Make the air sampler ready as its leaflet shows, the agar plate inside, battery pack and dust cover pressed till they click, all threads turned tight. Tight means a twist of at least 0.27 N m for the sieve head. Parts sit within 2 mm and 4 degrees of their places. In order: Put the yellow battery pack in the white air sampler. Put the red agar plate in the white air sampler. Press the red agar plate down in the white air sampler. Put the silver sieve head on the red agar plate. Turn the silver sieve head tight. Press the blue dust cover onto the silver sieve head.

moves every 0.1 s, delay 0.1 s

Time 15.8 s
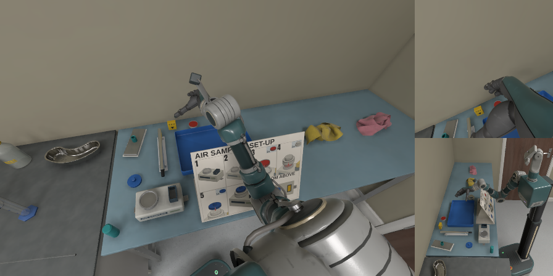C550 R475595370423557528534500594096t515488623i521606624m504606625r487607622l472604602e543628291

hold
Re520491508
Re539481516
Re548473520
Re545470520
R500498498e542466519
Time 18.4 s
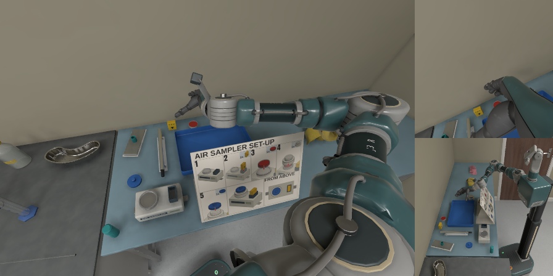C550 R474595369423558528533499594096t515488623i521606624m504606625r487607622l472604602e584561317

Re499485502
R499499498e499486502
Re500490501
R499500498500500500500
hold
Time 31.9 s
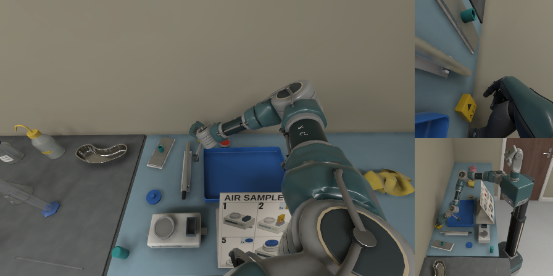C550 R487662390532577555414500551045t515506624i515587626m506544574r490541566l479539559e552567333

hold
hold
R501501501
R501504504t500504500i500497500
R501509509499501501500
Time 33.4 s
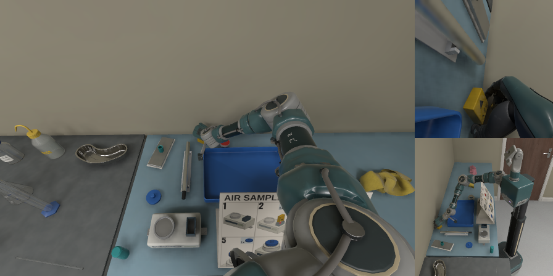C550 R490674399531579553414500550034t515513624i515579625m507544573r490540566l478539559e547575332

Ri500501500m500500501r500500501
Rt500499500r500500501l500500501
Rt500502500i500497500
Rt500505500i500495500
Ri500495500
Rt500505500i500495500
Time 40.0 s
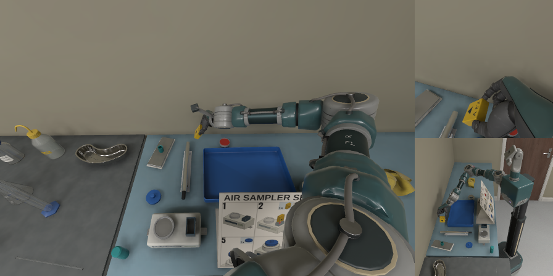C550 R486634377462592503509500600025t516519624i517573625m507545563r490543556l478542551e577564321

R488461455499506490500e493488506
R486469449498506489500e487492510
R486478449498506490500e480495513
R487484454498505491500
R491491464499504493500
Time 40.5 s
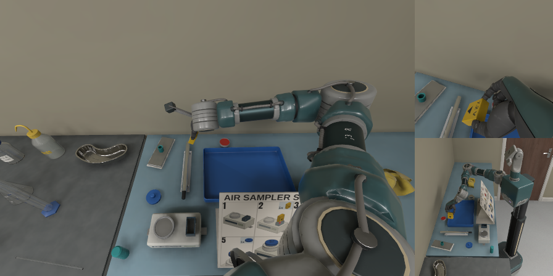C550 R482619355478597505520499598025t517519624i517573625m507545563r490543556l478542551e571559326

R493496474499503495500
R496499485
R498499493
hold
hold
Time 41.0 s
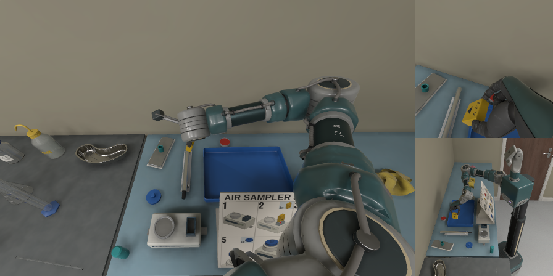C550 R481618348482598505522499598025t517519624i517573625m507545563r490543556l478542551e566560329

hold
B496499503
B486498513
B471495527
R501498496500500500500 B456491540
B445489549
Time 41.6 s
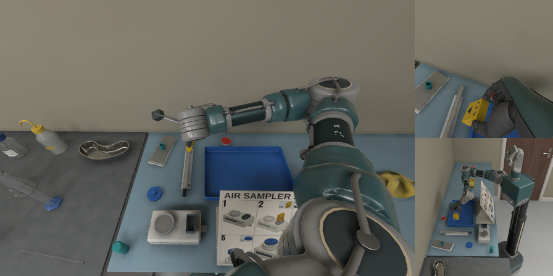C550 R481618347483598504522499598025t517519624i517573625m507545563r490543556l478542551e568560326

B440488553
B442488552
B448489547
B459491538
B474495525
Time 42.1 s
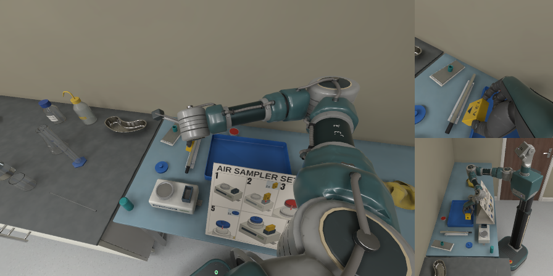C550 R480618349482598505522499598025t517519624i517573625m507545563r490543556l478542551e565560329

B490498510
hold
hold
hold
hold
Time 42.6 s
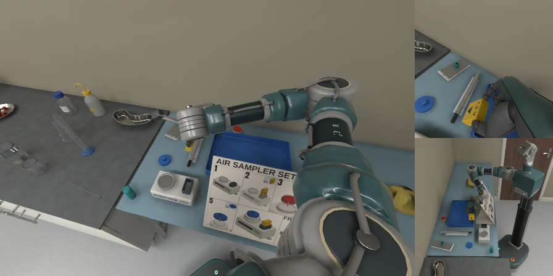C550 R480618348483598504522500598025t517519624i517573625m507545563r490543556l478542551e566560328

hold
hold
hold
hold
R498502494500501499500
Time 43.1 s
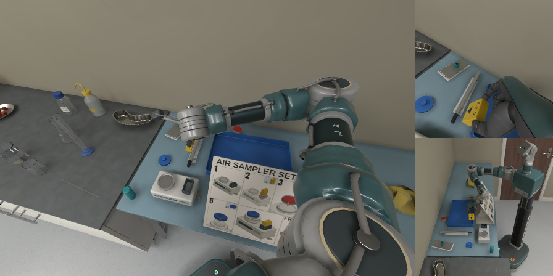C550 R480618348483598504522499598025t517519624i517573625m507545563r490543556l478542551e566560329

R497505488500501498500
R494513478499502495500
R492520470498504493500
R489527461497506491500
R488530457496506490500
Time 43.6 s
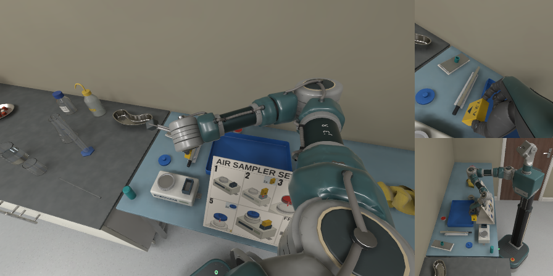C550 R478624339490599503526499597025t517519624i517573625m507545563r490543556l478542551e554565333

R489529458496506490500e453518508
R491525464497505491500e456509506
R493517474498503494500e467501504
R496510484499502496500e479499502
R498504492e491497502
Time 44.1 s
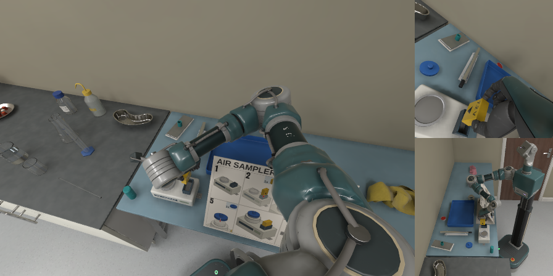C550 R475637322504600499534500594025t517519624i517573625m507545563r490543556l478542551e536570335

Re497498501
hold
hold
R500499498499498499500
R501500497499496498500e500493501
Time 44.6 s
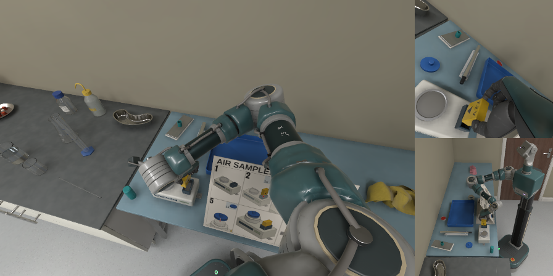C550 R475637321505600498534500594025t517519624i517573625m507545563r490543556l478542551e534570336

R502501497499493498500e499486502
R502503497499491497500
R502504497499492497500
R502505497500495498500
R501504498
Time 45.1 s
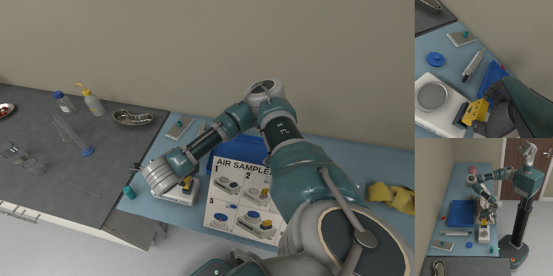C550 R476639320510599498522500597025t517519624i517573625m507545563r490543556l478542551e534567336

R500503499
R499501499
hold
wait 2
R500500498
R500502498
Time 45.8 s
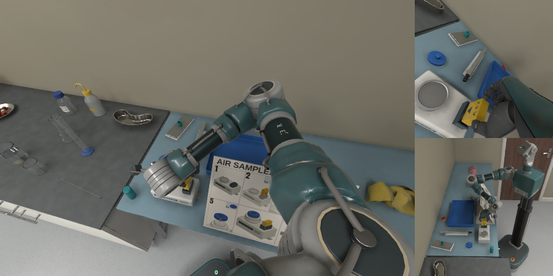C550 R476640320510599498522500598025t517519624i517573625m507545563r490543556l478542551e534567336

R499504499
R499505499
R500505499
R500505498
R500505499
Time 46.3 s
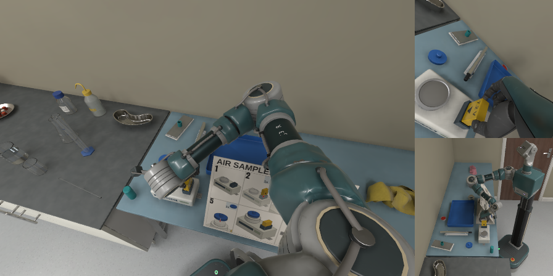C550 R476643320510599498522500598025t517519624i517573625m507545563r490543556l478542551e534569336

R499505498
R500505499e498499500
R500506499
R500507499
R500507499
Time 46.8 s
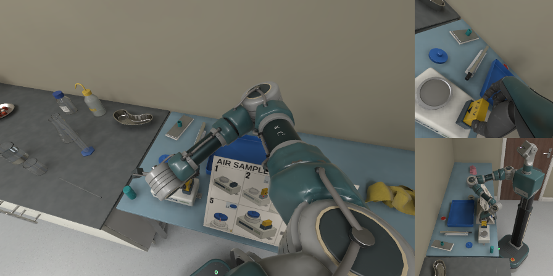C550 R476645320510600498522500598025t517519624i517573625m507545563r490543556l478542551e533569336

R501506499
R501507499
R501509499
R501511499
R501511499
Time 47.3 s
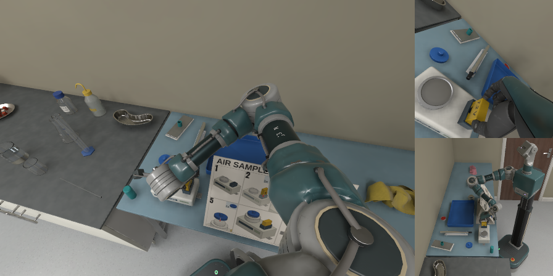C550 R476647321509600498522500598025t517519624i516573625m507545563r490543556l478542551e533570336

R501510499
R501509499
R501511499
R501513499t503540485
R499500500500500500500
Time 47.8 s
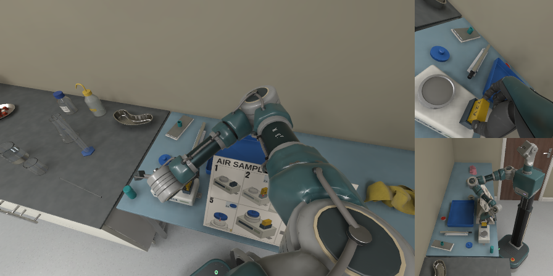C549 R475649321509600498522499598025t516519624i516573625m507545563r490543556l478542551e532572337

R501500500
hold
hold
R500501499
hold
hold
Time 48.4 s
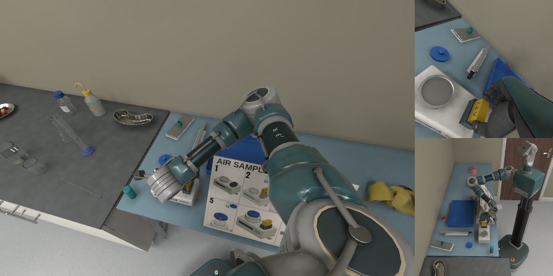C550 R476648320509600498522500598025t516519624i516573625m507545563r490543556l478542551e533571336

R501500499
R501499499t502537488i504466487
Rt501517496i501484496
R501499499500500499500t500499500i501500500
Ri502501500
Rt500499500i501502500
Rt499499500i500502500
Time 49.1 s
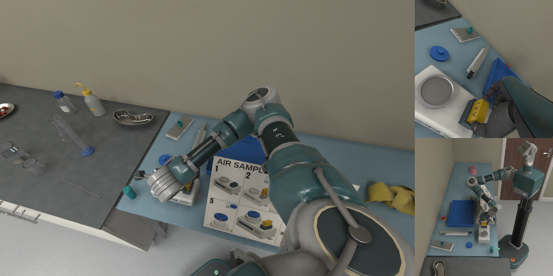C550 R476648320510599498522500598029t517516624i516575625m507545563r490543556l478542551e533571335

Rt499498499i500504500
Rt499493500i500507501m500499505r500498504l500498504
Rt499495500i499505500m500498507r500499504l500499503
Rt499498500i499502500m500499509r500498507l501498506
Rt499502500l500499503
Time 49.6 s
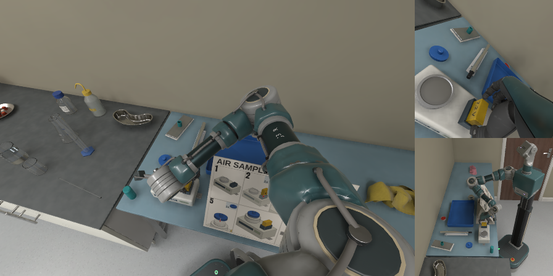C550 R476648320510599498522500598037t515510624i515581625m507543570r490541560l478540554e533571335

R500497498m500501504r500500504l500500503
R500493499r500500502l500500502
R500487503500501501500r500500502
R500482509500502501500t500499500i500501500m500500501r500500502
R502479520501504502500t500493500i500507500l501500501
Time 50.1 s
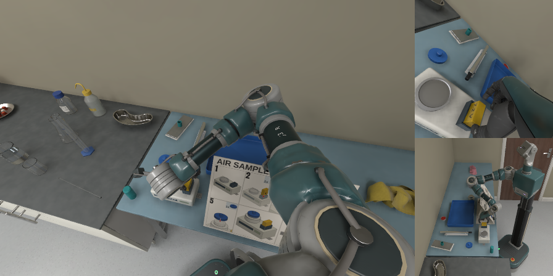C550 R476644322509600498523500597035t515512624i515581625m507544574r490540565l478540558e535569336

R504477533501507504500t500488500i500512500r500500501e523479501
R506478546502510505500t500489500i500511500
R507480554502512506500
R510485558503512506500l500499501
R515488559503513506500
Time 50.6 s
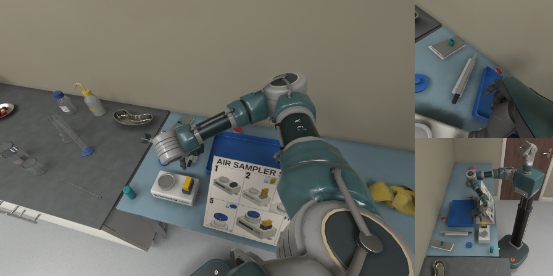C550 R479634345501600500539500592054t515499624i515594625m507544574r490540566l479539559e547561335

R521491557504513506500e526493494
R526495555504513506500e523493494
R531498553505513506500e523496493
R534499552505513506500e523500492
R538499549505513506500e521501492
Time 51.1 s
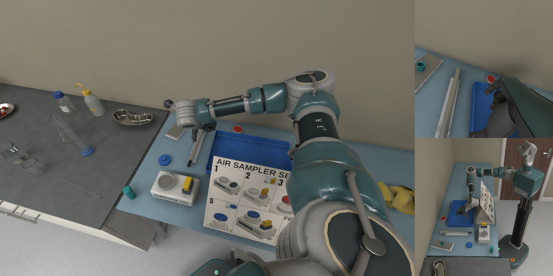C550 R491632374491599507559500581055t515499624i515594625m507544574r490540566l479539560e559559332

R542500546505513505500e520499492
R544505541505513505500
R545510537506513504500
R545520530506513504500
R545530525506513504500
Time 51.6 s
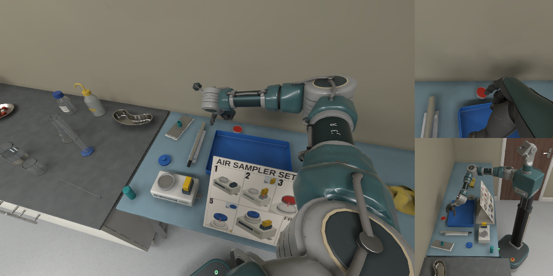C550 R513636396485597517576500565055t515499624i515594625m507544574r490540566l479539560e567560328

R545537520507513504500
R544541518507513504500e500515498
R540539515506512503500
R535534513505511503500
R526525509504508502500
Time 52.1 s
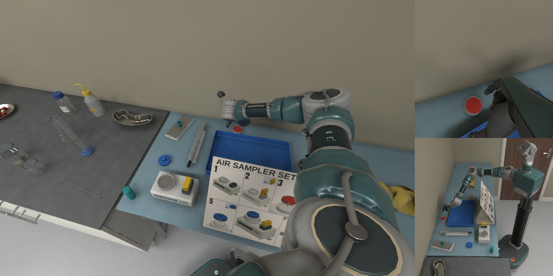C550 R533656406484594530588500547055t515499624i515594625m507544574r490540566l479539560e568568326

R517516505503505501500
R508507502502503500500
R503502500
hold
R500499498
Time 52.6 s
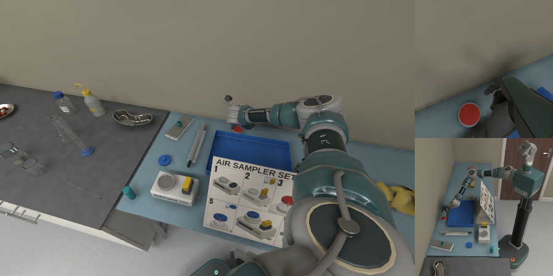C550 R538661409485593533590500543055t515499624i515594625m507544574r490540566l479539560e567571326

hold
R500500499t501503500i500498500
R499504501t500508501i500493501m500500499r500500499l500501499
R497510504t500502500i500498500m499500500r500499500l500501500
R497517508r500499500
R496521510501500501500t500500499i500501500m500500501r500500501
R497521508t500501500
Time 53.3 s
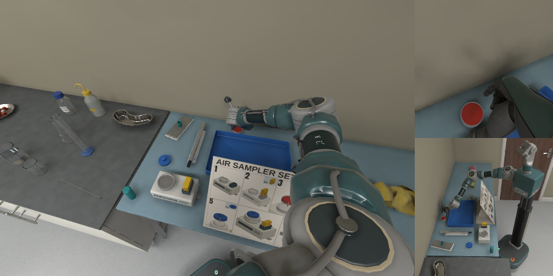C550 R537666411485593533590500543050t515503624i515591625m506544574r490540566l478539560e561575328

R498517504i500499500r500501500
R499511501
R500506499e492504502
R500502498
hold
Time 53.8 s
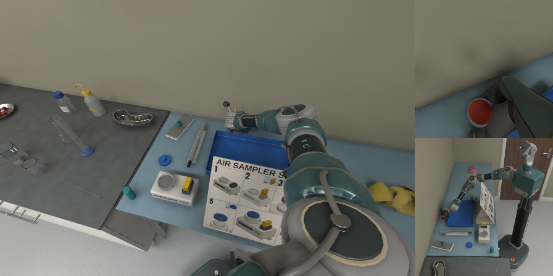C550 R537673413484593534591500543048t515504624i515590625m506544575r490540566l478540560e556579328

hold
Rt500504500i500496500
Rt500505500i500495500
Rt500505500i500495500
Rt500504500i500495500
Rt500504500i500495500
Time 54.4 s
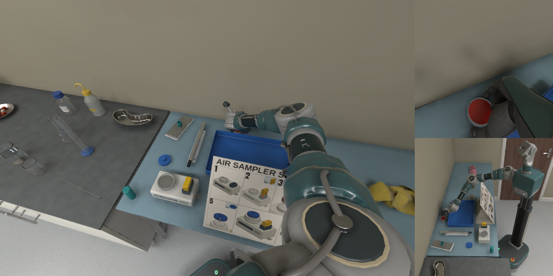C550 R537673413484593534591500542041t515509624i515585625m506544575r490540566l478540560e556578328

Rt500504500i500495500
Rt500504500i500495500
Rt500503500i500495500
Ri500497500
Rt501508499i501492499m500500498r500500498l501500498
Rt501513498i501487498m500500497r500500497
Rt501514499i501486498m500500497r500500497l501500497
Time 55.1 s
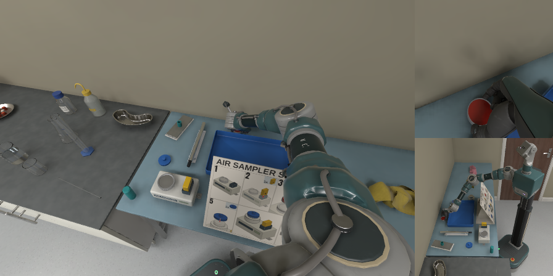C550 R537673413484593534591500543033t515513624i515578625m506544573r490540565l479540558e556578328

Rt501516498i501485498m500500497r500500497
Rm500500497r500500497l500500498
Rm500500497r500500497l500500498
Rm500500497r500500497l500500498
hold
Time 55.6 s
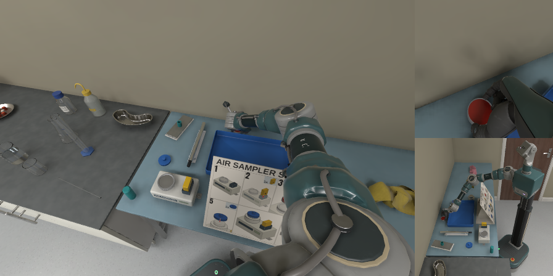C550 R537673413484593534591500543032t515514624i515578625m506544568r490540560l479540555e556578328

Rm500500497r500501497l500501498
R500496498
R500492498t500515498m500500497l500501498
R498484498500499500500
R497476496500498500500m500501498r500501499l500501498
R494464494500496500500
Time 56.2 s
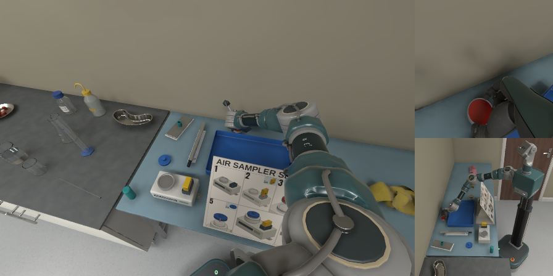C550 R536669413484593533590500543032t515514624i515578625m506544564r490541557l478541552e560575328

R490454491500494500500
R486445489500492500500i502484498r499501499e525472494
R484442487500491500500e525473492
R481442485500490500500e523475491
R479443483500489500500e522479489
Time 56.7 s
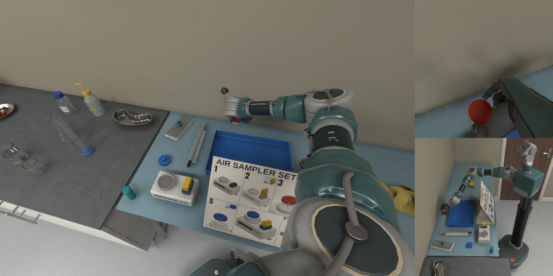C550 R530644409480593532584500554033t514514624i516578626m506545563r490542556l478542551e573562324

R474447480500488500500e518483490
R469452477500489500500e512485493
R463460473499489500500
R458464470499489500500
R455471467500489500500
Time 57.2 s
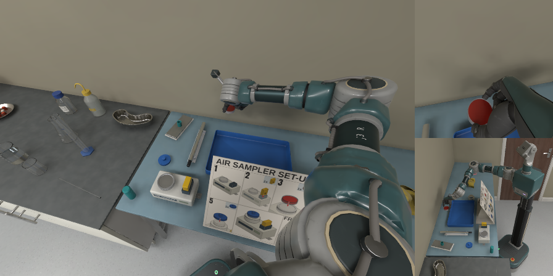C550 R516620398474593527572500569033t514514624i516578626m506545563r490543556l478542551e578555322

R454476466500489500500
R457482468500490500500
R462488472500491500500e489495508
R471494478500494501500
R480498484500496501500t502515498r500501500
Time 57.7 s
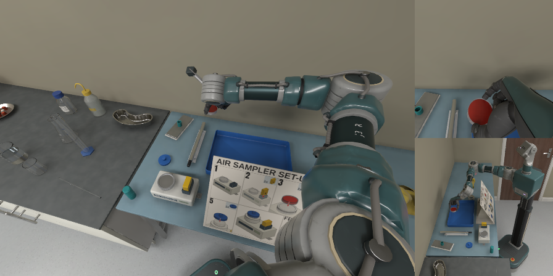C550 R495611382470593523559499581033t514514624i516578626m506545563r490543556l478542551e573553325

R490500491
R496499496500499500500
R499499498
hold
hold
B499500498
